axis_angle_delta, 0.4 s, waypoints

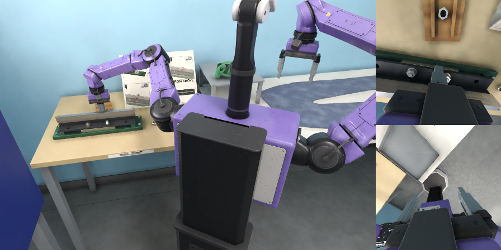R 336 -125 1169, 0 0 -100, 0 -100 0, 94. L 240 722 860, 0 0 -100, 58 -81 0, 0. Base. Camera -576 -134 1527, 75 35 -56, 42 -91 -1

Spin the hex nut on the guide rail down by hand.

right position: 0.0 0.1 0.0
left position: 0.2 -0.8 -0.1; rotation: 0.73 0.67 0.11 0.1
base: 0.0 0.0 0.0
